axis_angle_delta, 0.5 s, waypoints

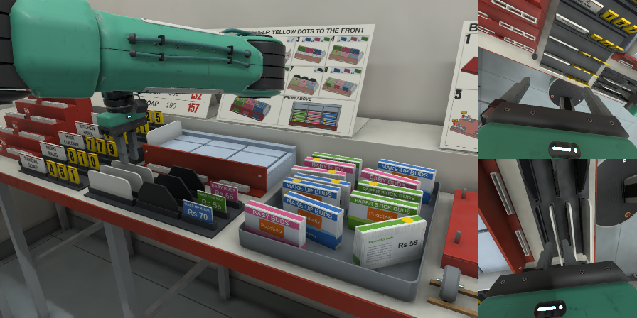R 499 -81 909, 1 1 -100, -97 23 -1, 22. L 557 250 1102, 0 0 -100, 0 -100 0, 110. Base. Camera -194 -627 1226, 87 32 -38, 33 -94 -5

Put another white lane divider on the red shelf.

right position: 0.0 0.1 -3.1; rotation: -0.13 0.22 -0.97 0.2
left position: 0.0 0.0 0.0
base: 0.0 0.0 0.0
